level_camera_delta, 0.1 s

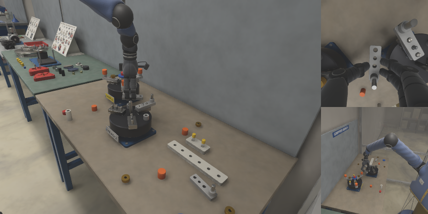R -122 417 874, 1 100 2, 6 2 -100, 25, tips 0 -24 176, 15 23 178, -15 24 178. Base. Camera 540, 2 48 88, 100 -5 0

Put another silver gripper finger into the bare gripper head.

R473478459498516501485t500513495i500489497m500489497 B500500500
